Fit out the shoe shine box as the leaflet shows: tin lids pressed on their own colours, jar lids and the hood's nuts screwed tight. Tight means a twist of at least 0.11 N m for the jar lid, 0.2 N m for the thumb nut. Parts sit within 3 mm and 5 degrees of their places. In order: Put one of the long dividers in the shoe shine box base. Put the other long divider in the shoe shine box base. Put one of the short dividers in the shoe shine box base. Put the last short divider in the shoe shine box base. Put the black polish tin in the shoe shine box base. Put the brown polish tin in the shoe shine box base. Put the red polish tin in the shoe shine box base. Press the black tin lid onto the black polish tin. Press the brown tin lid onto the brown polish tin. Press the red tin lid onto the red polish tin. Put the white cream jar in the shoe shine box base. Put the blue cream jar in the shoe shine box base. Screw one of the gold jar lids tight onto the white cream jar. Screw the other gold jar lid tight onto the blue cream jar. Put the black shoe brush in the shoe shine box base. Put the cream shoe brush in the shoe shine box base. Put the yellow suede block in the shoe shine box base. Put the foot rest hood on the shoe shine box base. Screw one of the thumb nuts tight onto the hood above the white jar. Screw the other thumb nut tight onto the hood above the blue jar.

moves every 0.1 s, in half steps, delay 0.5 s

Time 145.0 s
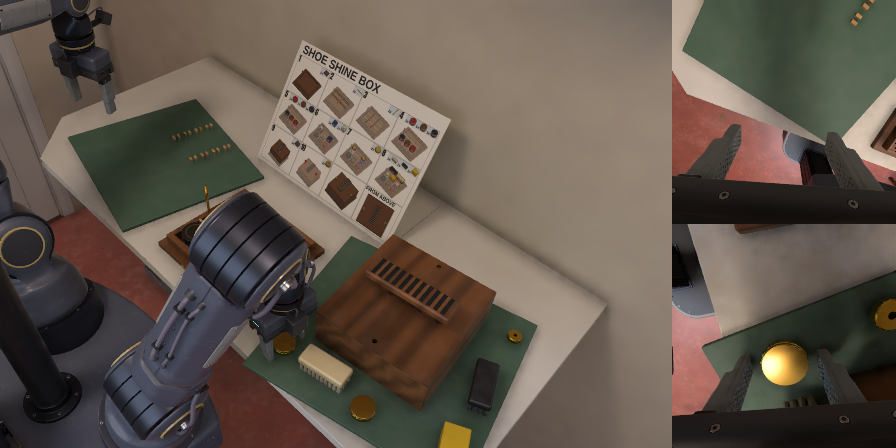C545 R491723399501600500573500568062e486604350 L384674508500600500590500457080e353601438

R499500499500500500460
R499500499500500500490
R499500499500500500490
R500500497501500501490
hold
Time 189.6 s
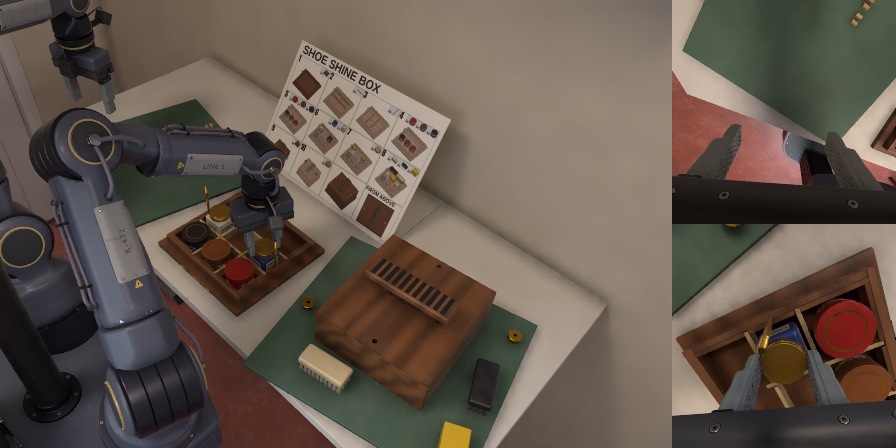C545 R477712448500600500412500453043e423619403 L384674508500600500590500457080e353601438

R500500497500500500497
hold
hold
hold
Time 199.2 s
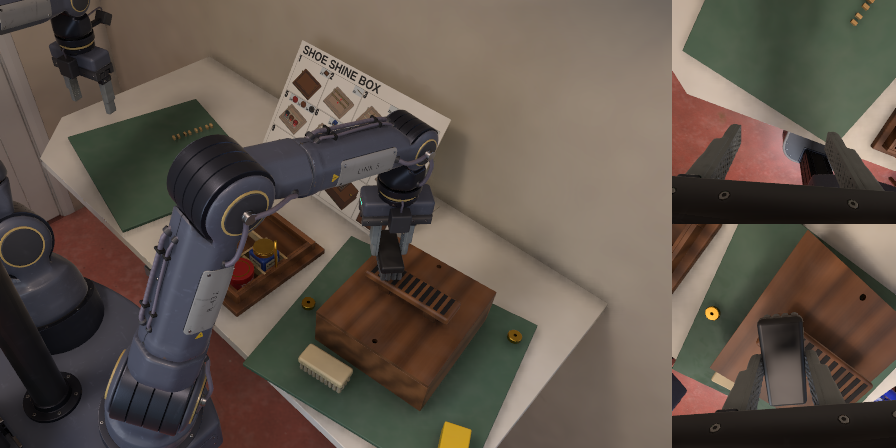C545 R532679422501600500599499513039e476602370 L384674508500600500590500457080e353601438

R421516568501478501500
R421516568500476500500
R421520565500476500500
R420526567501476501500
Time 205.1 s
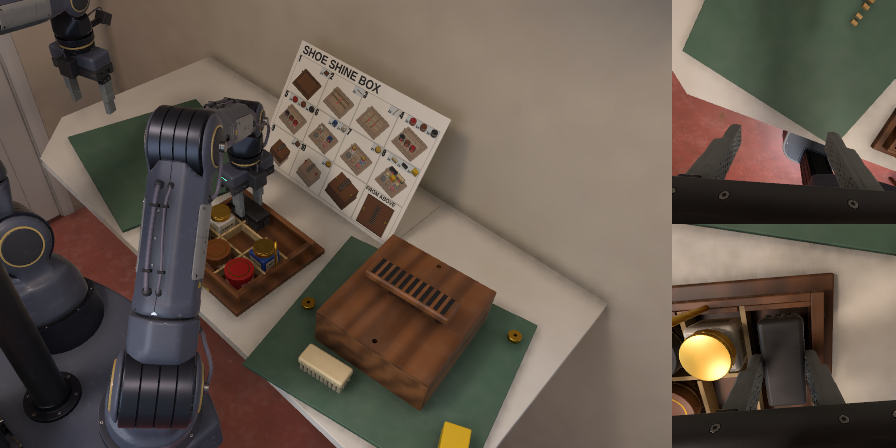C545 R466716480500600500567500574039e457620411 L384674508500600500590500457080e353601438

hold
hold
hold
R500480494e492494494
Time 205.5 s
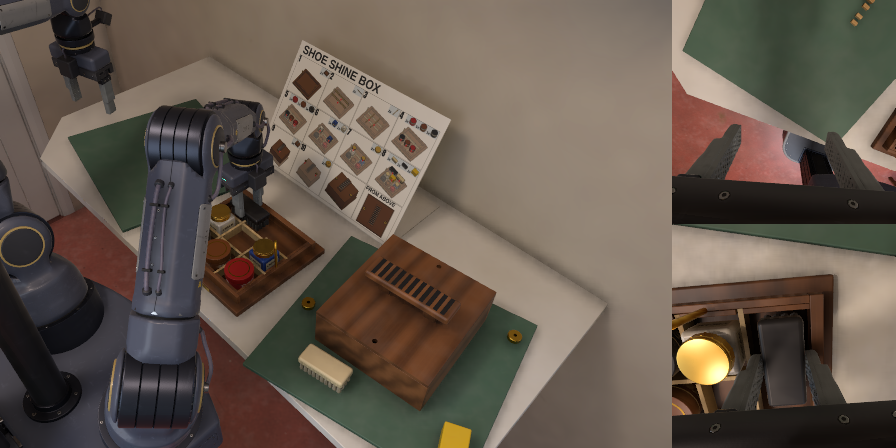C545 R466716480500600500567500574047e457620412 L384674508500600500590500457080e353601438

R502460490
R509446477
R519442459500498500500
R529444435500496500500
R538450419500494500500
R541460410
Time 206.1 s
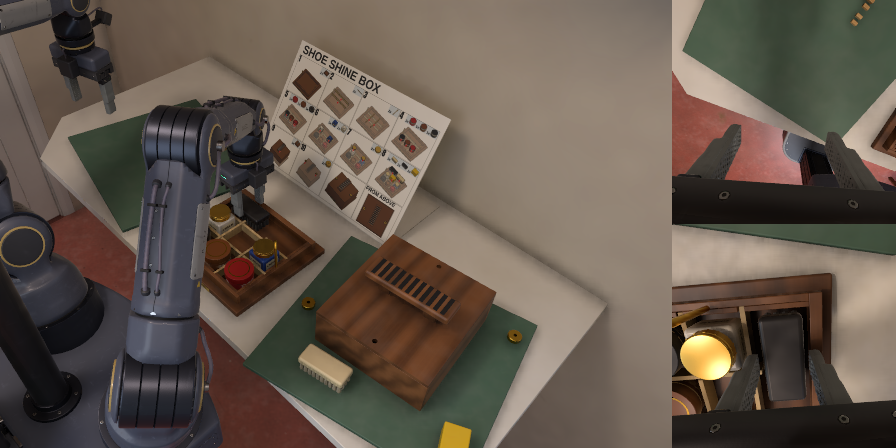C545 R466714480500600500568500574047e456620411 L384674508500600500590500457080e353601438

R544466407500496500500
R547472404500494500500
R548476403e521472418
R545480403500496500500e517478417
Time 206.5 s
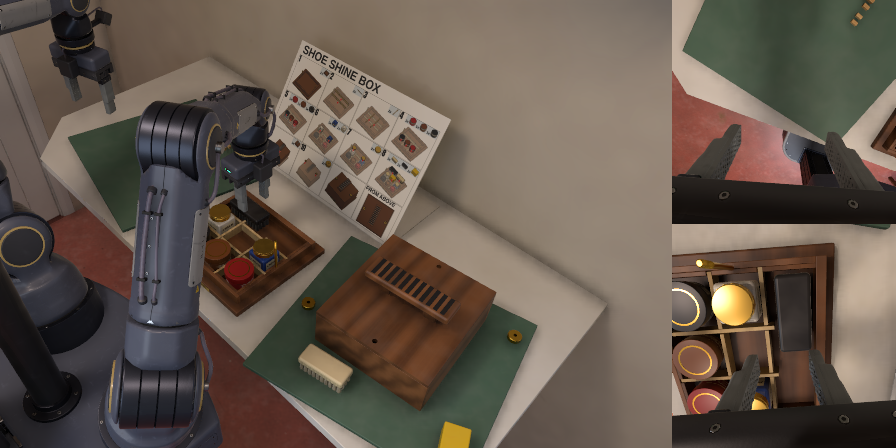C545 R471702469500600500566500575047e458612401 L384674508500600500590500457080e353601438

R544482402500494500500
R544490402497494500500
R545496400497496500500
R544496402500496500500
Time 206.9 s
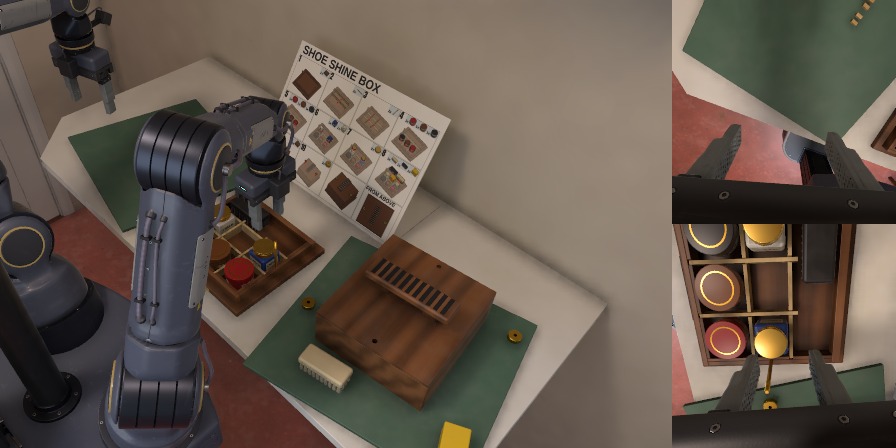C545 R480695449500600501563499578047e464603383 L384674508500600500590500457080e353601438

R542494409500496500500
R542496411499494499500
R544500410499494499500
R541504410500496500500
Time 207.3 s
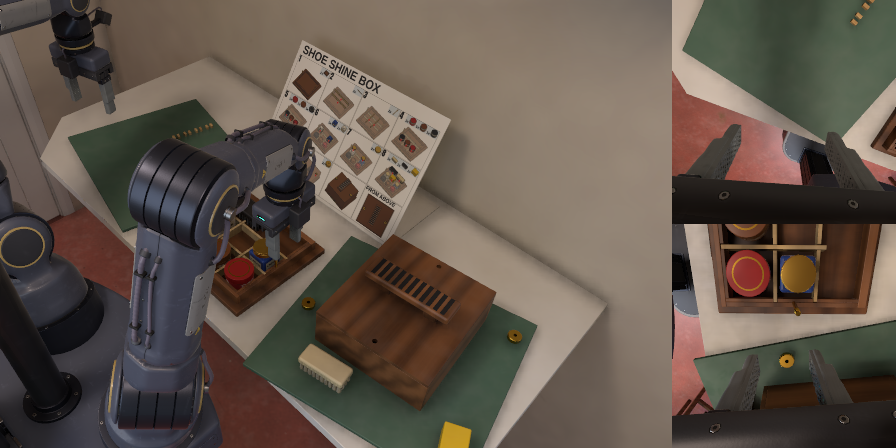C545 R490692428500600500560500580047e469599364 L384674508500600500590500457080e353602438

R537506417500496500500
R532512430
R532518441499498499500
R523526461
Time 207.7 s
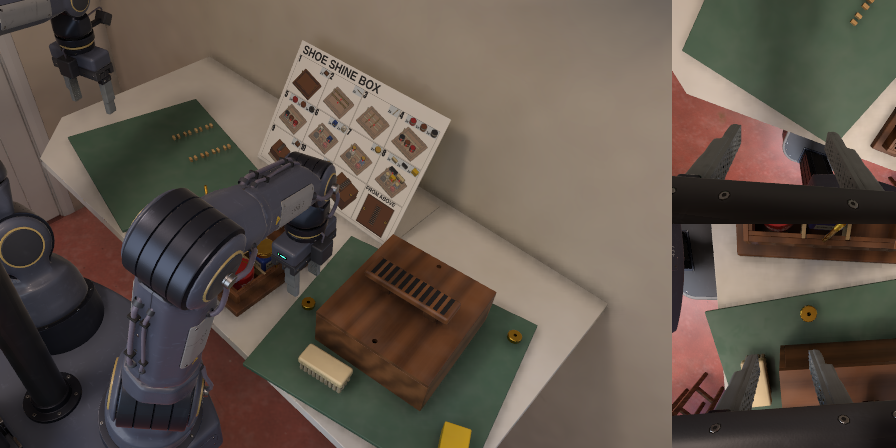C545 R500692409500600501557499582047e472600345 L384674508500600500590500457080e353601438

R510532476
R503528489500498500500
R500518494
R499508499
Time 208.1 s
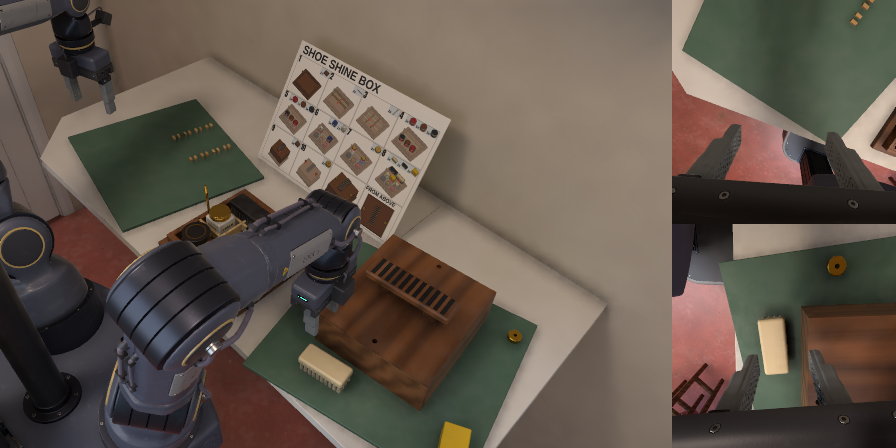C545 R509695390500600501555499584047e472603329 L384674508500600500590500457080e353602438

R499502499
hold
hold
hold
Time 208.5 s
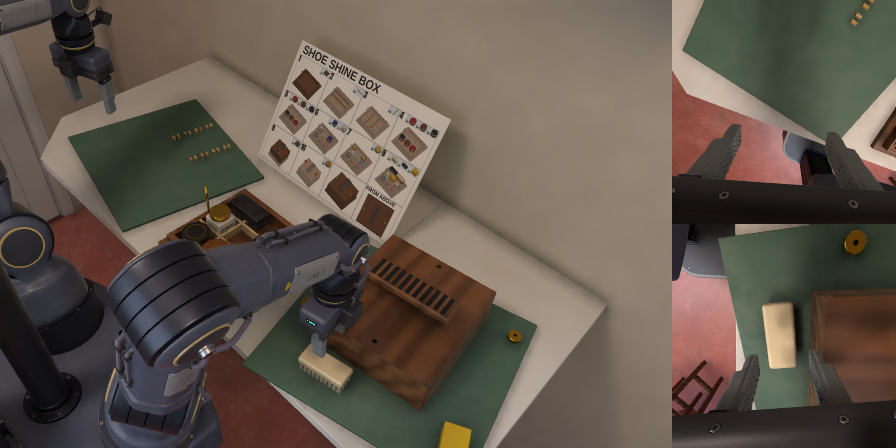C545 R510700387500600501554499584047e472602331 L384674508500600500590500457080e353602438

hold
R497500500
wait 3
R496518496500502500500
R493536493
R493536493
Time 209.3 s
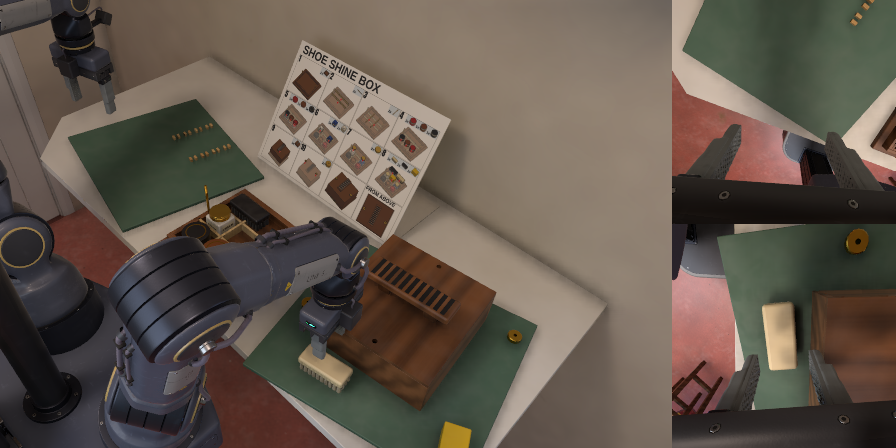C545 R510701387500600501554499584047e472602332 L384674508500600500590500457080e353601438

R496528496
R497534497
R499542499
R500536497499500499500
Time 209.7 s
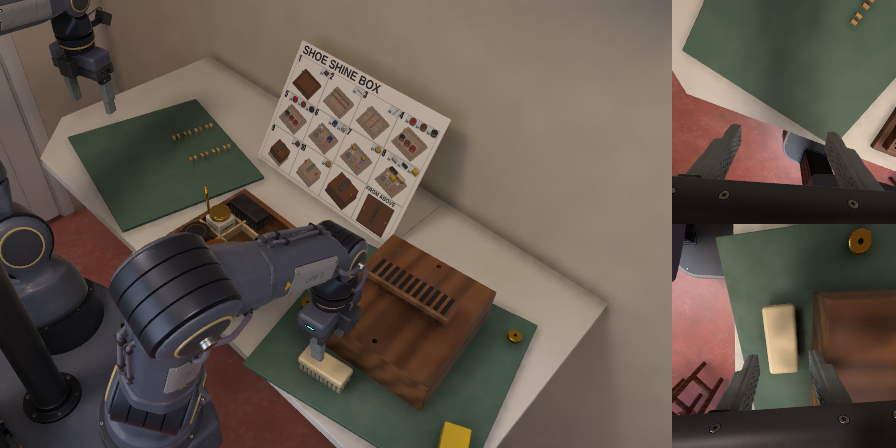C545 R510704387500600501554500584047e473602333 L384674508500600500590500457080e353601438

R500524497
R500516497e502498525
R501512496e501498521
hold
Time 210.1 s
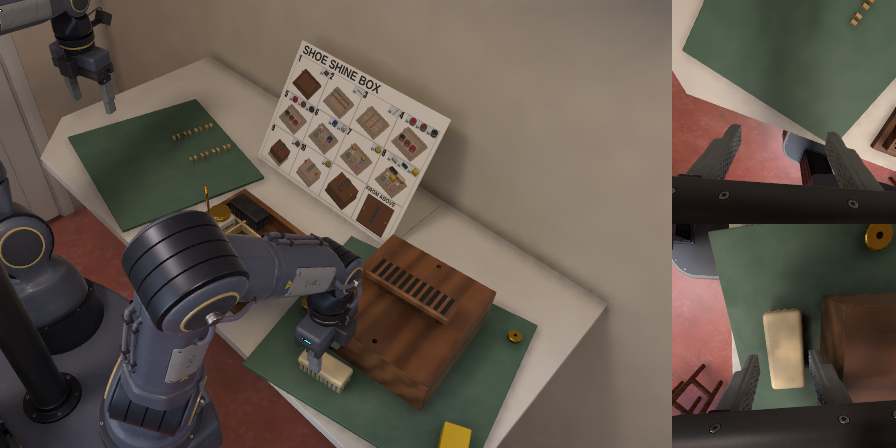C545 R509712387500600501554500584047e474601339 L384674508500600500590500457080e353601438

hold
hold
R499500499500500500460
R500500500500500500460
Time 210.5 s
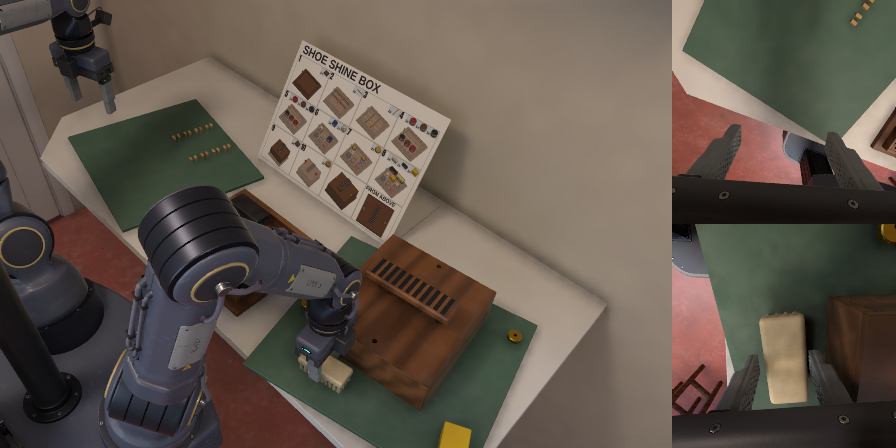C545 R509717386500600500554500584047e475600347 L384674508500600500590500457080e353601438

R500498500500500500460
R499498499
R499500499500500500460
R499500499500500500490
R499500499500500500490
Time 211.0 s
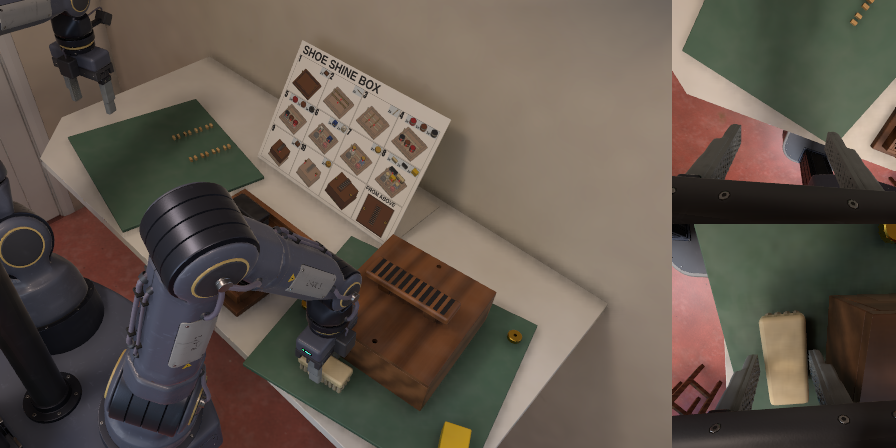C545 R509718386500600500555500584047e475600348 L384674508500600500590500457080e353601438

R500500497500500500490
hold
hold
hold
hold
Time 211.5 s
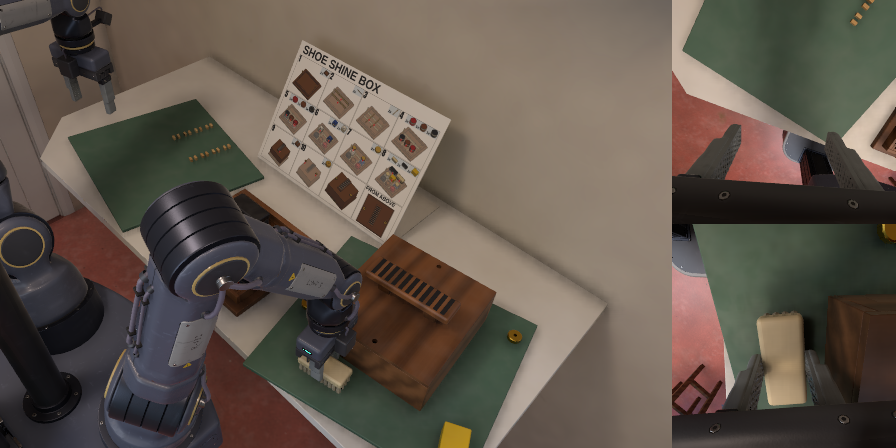C545 R510718386500600500555500584039e475600348 L384674508500600500590500457080e353601438

hold
R499480499
R500458497
R497436497
R494418500
R494408508
R490408524501502501500
R481426555500504500500
R472448583500506500500
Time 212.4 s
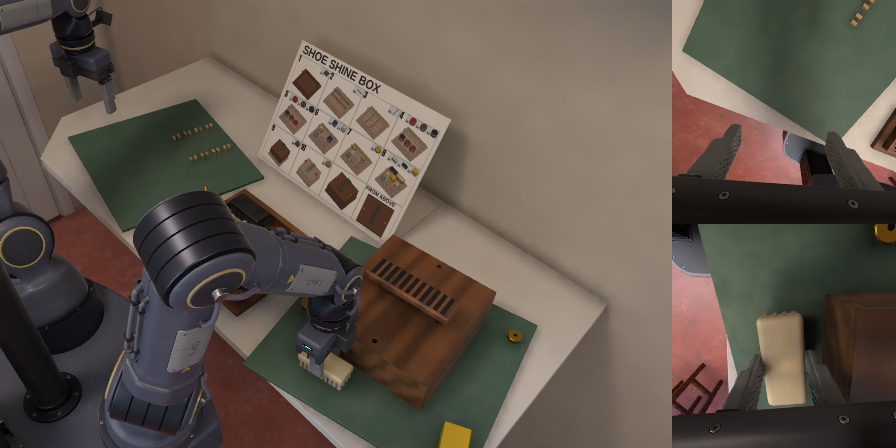C545 R510714386500600500555500584039e474600343 L384674508500600500590500457080e353601438

R469470600499506501500
R467482604500506500500
R467488599500506500500
R465488599503506500500
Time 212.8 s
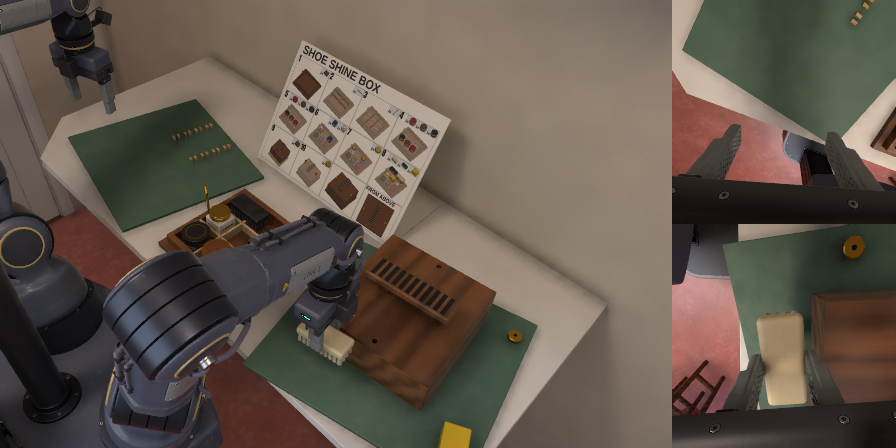C545 R508695389500600501555499583039e472603327 L384674508500600500590500457080e353601438

R465494599503506500500e482496590
R463502600501506501500
R466510600500506500500
R470520599501506499500
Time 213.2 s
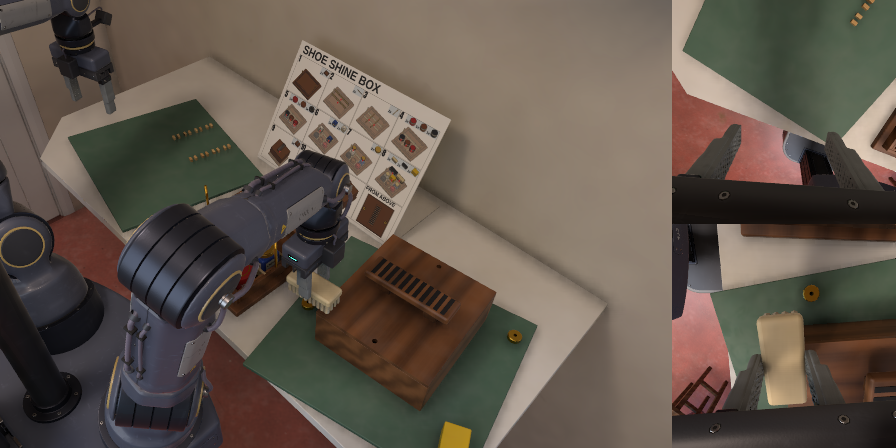C545 R502687409501600499559500581039e473600342 L384674508500600500590500457080e353601438

R472532592503506500500
R470544587503506500500
R476554573
R481562561500504500500
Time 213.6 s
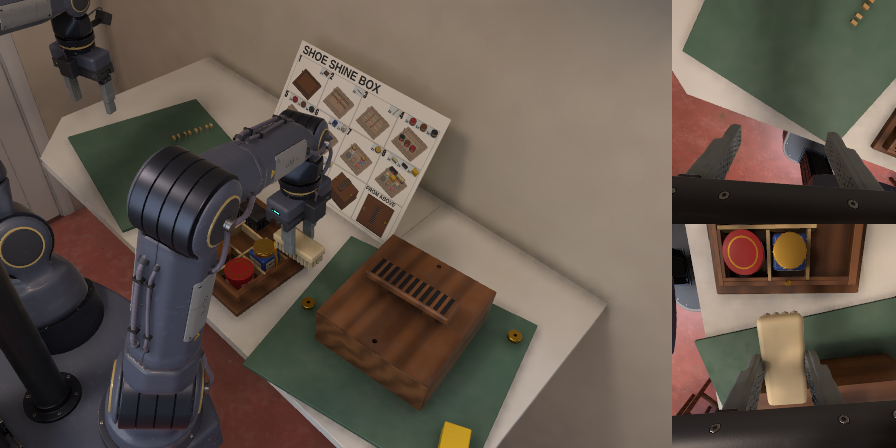C545 R494686431500600499562500578039e469599363 L384674508500600500590500457080e353601438

R491564539
R497560520
R501552507503500500500e498518530
R501542501
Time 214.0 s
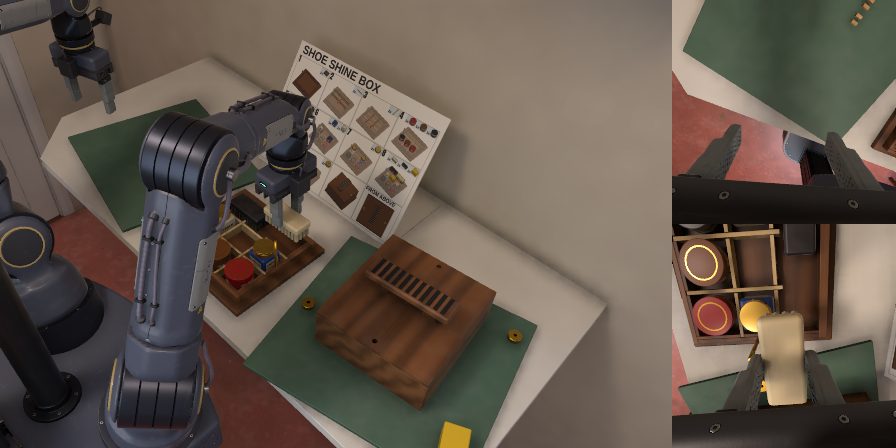C545 R488693452500600499566500575039e466604384 L384674508500600500590500457080e353601438

R500528497
R499520496
R500510497
hold
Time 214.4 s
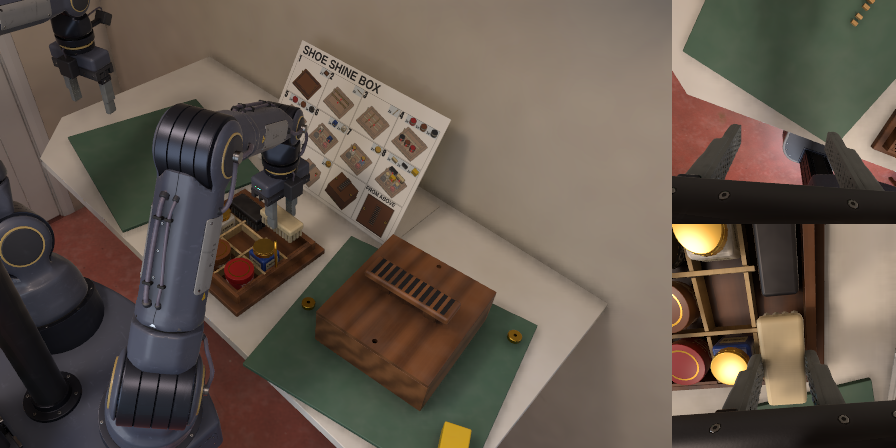C545 R485707462500600499567501574039e465610397 L384674508500600500590500457080e353601438

hold
hold
hold
hold
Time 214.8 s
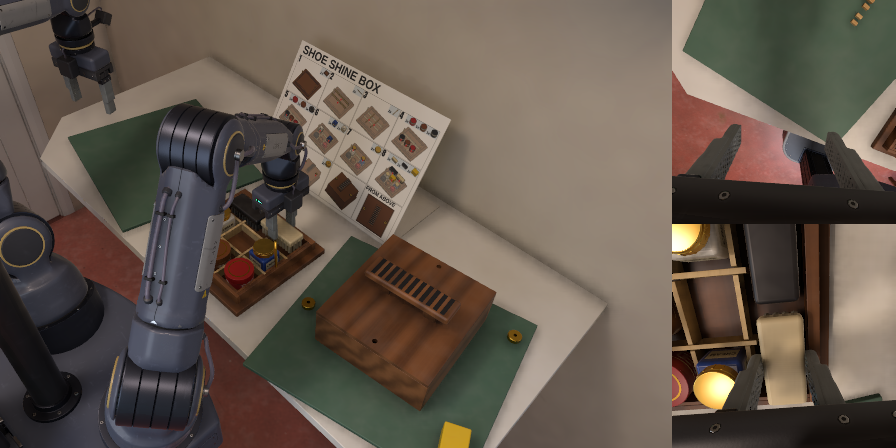C545 R485715463500600500567500574039e465612401 L384674508500600500590500457080e353601438

R501498496
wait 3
R497500497
R497502497
R497506497
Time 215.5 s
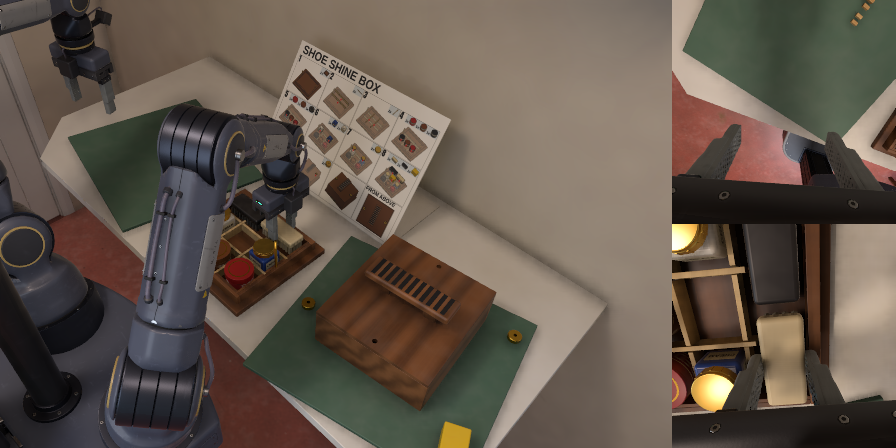C545 R485715463500600500567500574039e465613401 L384674508500600500590500457080e353601438

R499508499500502500514
R500504497500502500508
hold
hold
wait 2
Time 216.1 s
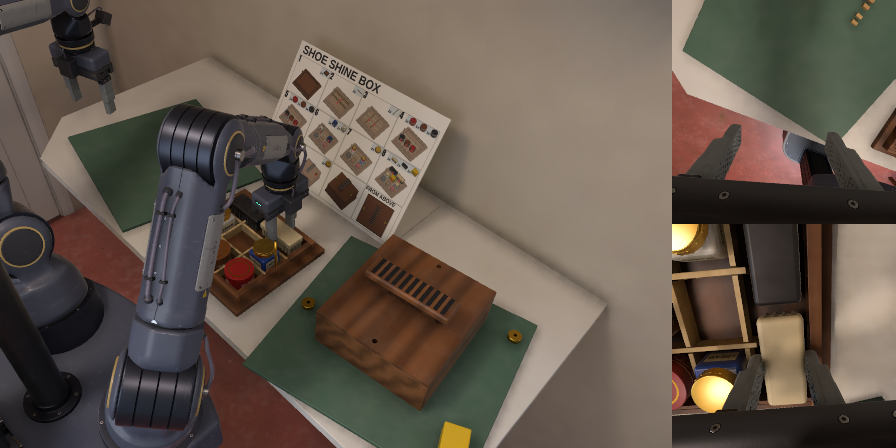C545 R484716463501600500567500574039e465613401 L384674508500600500590500457080e353601438

hold
hold
R500480497
R503458494501502501500
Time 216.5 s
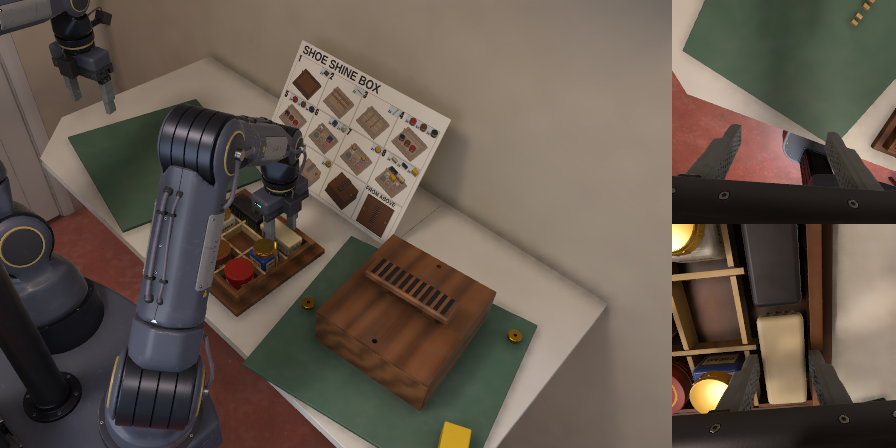C545 R484716463501600500568500573047e465613401 L384674508500600500590500457080e353601438

R510436485501508501500
R519422471500516500527
R530418454500530500500
R543424438500542500500
R553438429500548500500e499474439
R561450422500554500500
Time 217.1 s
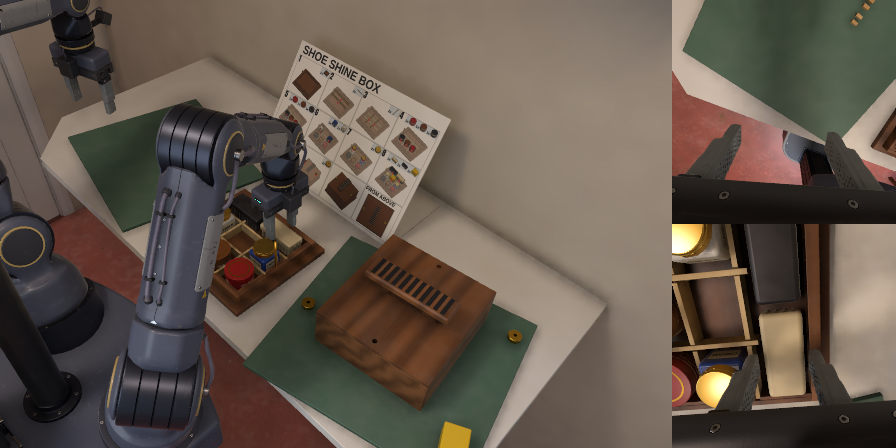C545 R485712463500600500568500573047e465611399 L384674508500600500590500457080e353601438

R563464413499560499500
R565478406497562500500
R564488405500564500500
R565496406500566500500
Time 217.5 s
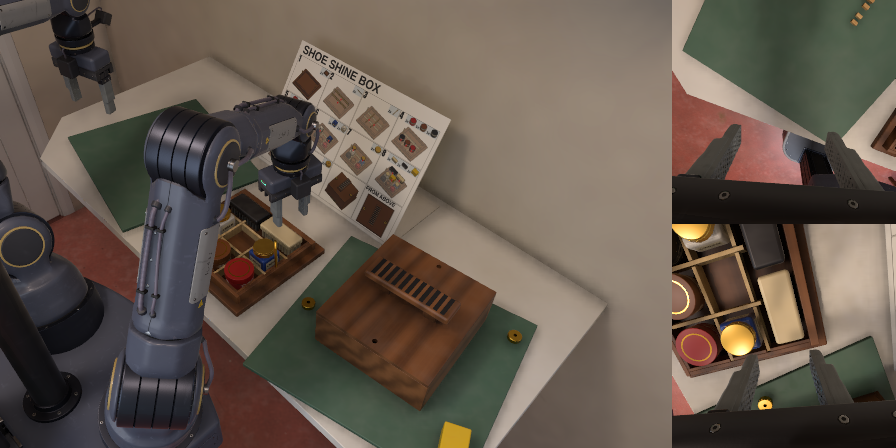C545 R491695453500600500582500557055e466605386 L384674508500600500590500457080e353601438

R566498408500566500500
R566500408500564500500e508496468
R564502408499564499500
R561502410499564499500
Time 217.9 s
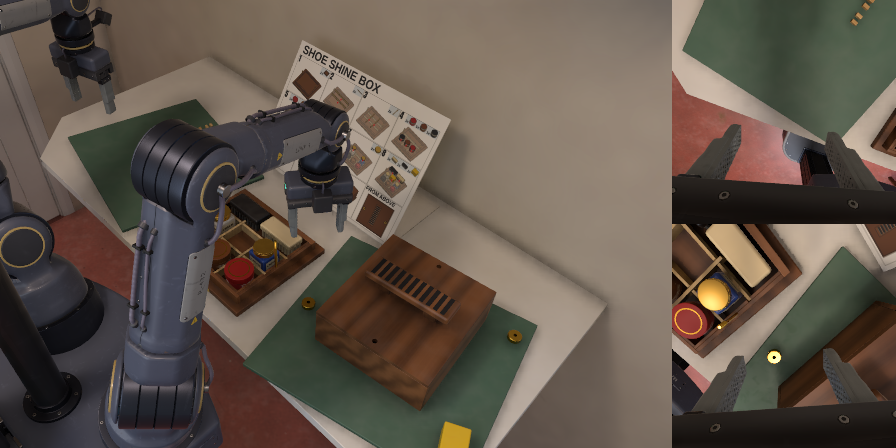C545 R505687435500600500599500516074e467600373 L384674508500600500590500457080e353602438

R559506412500562500500
R561508408500564500500
R561510408500562500500
R565510406500562500500
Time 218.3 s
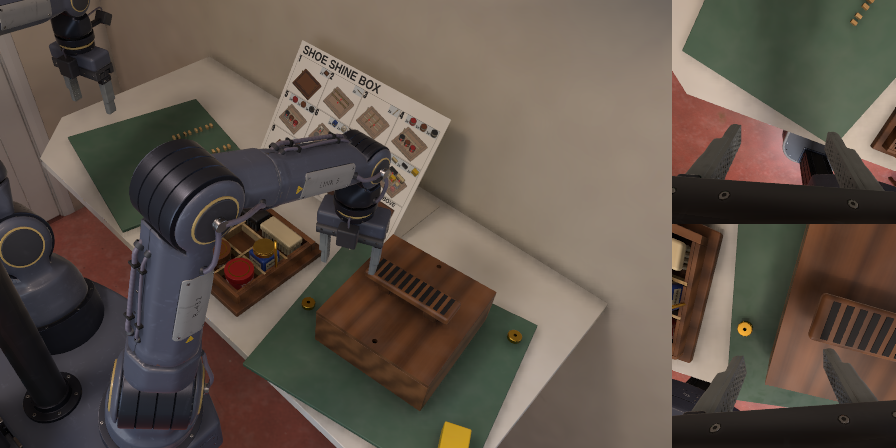C545 R519687416500600501594500467074e470599362 L384674508500600500590500457080e353601438

R566516405499564499500e525510529
R564522408499564499500
R558522416500560500500
R556522415500560500500
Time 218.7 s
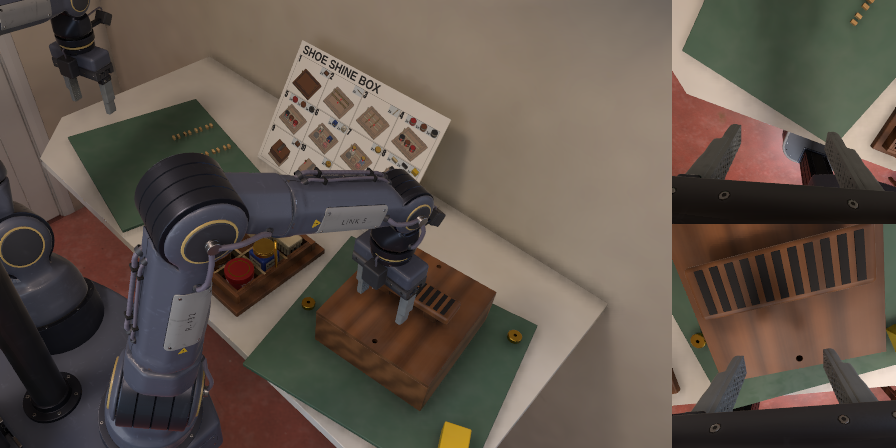C545 R533688396500600500567500426074e472599357 L384674508500600500590500457080e353601438

R551528420500554500500
R542536431499546499500
R532544450499536499500
R523548466500526500500
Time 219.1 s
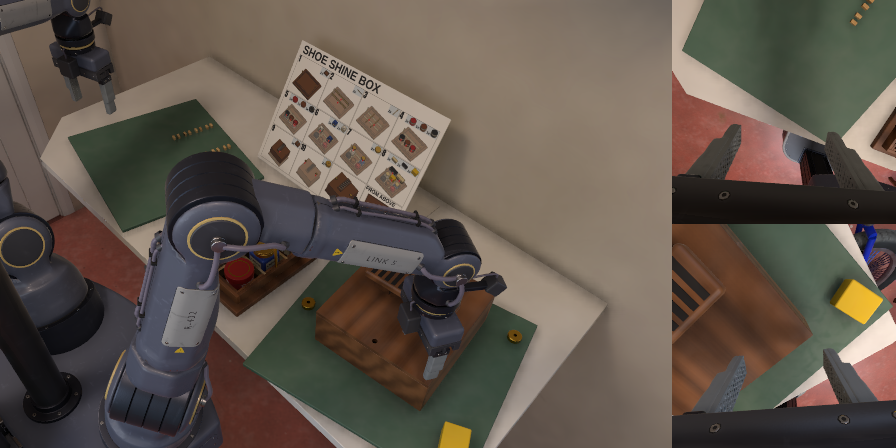C545 R547692376500600500525500403074e477601361 L384674508500600500590500457080e353601438

R510546482500514500500
R502540493
R497530497
R497522497
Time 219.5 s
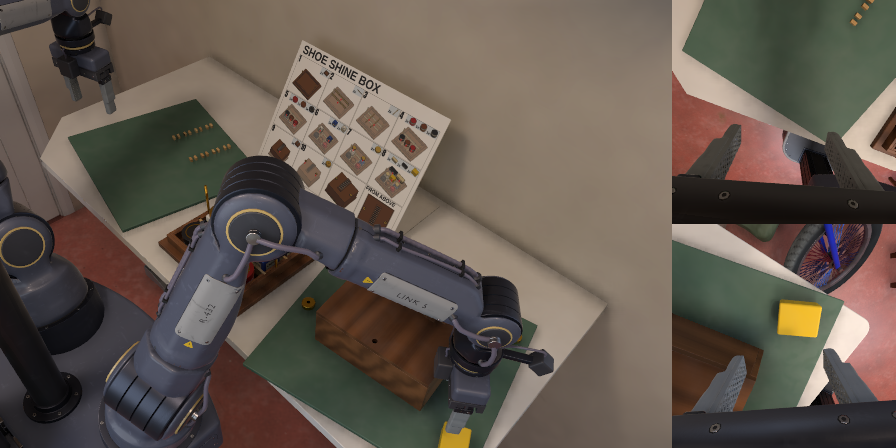C545 R559699359499600500484500401074e489607367 L384674508500600500590500457080e353601438

R497510497
hold
hold
hold
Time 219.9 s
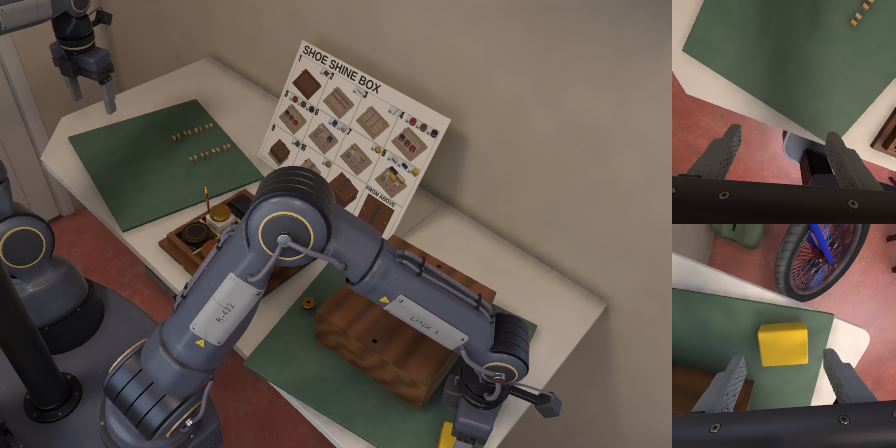C545 R562710354499600500472499404074e497612370 L384674508500600500590500457080e353601438

hold
R497500500
hold
R499498501
hold
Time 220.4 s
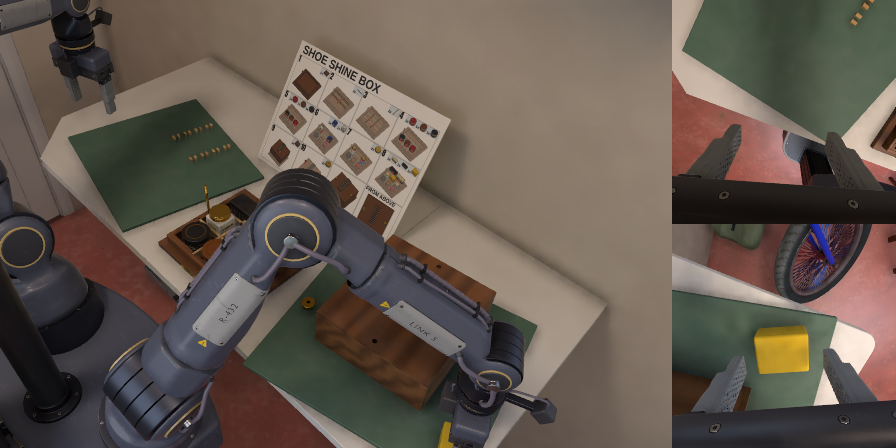C545 R562712354499600500472499404074e497612370 L384674508500600500590500457080e353601438

R499498499
hold
R499502499
R499510499501502499500
R499518499500504497500
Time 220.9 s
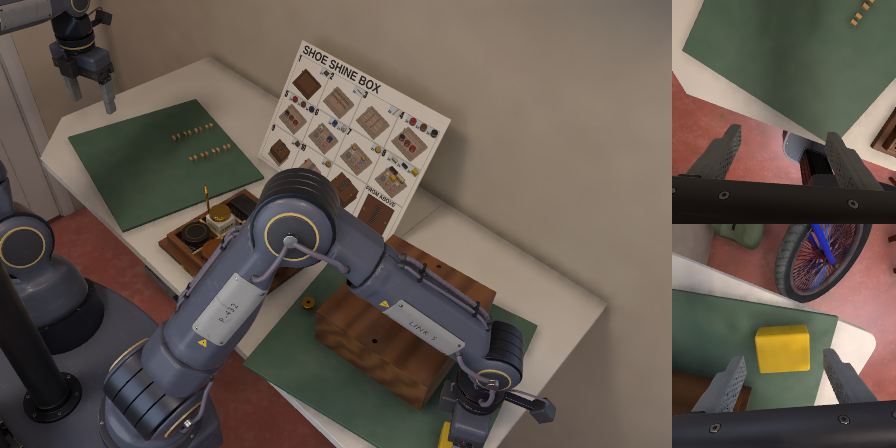C545 R562712354499600500472500404074e497612370 L384674508500600500590500457080e353601438

R500524497e513512513
R500524497500500500500
R500516500
R499510501
hold
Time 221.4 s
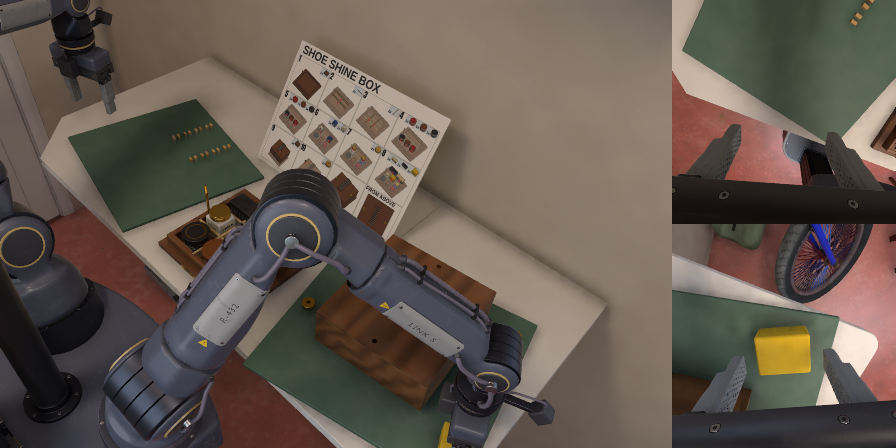C545 R562714354500600500471500404074e498613371 L384674508500600500590500457080e353601438

hold
R500498497500500500460
R500498497500500500460
R499498499500500500460
